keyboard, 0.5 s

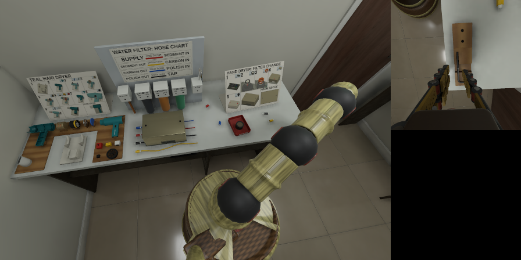R 712 922 580, 0 100 0, -15 0 99, 30. Head -32 59. Camera 994, 0 86 51, 100 0 0

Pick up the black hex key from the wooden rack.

> d2 f35
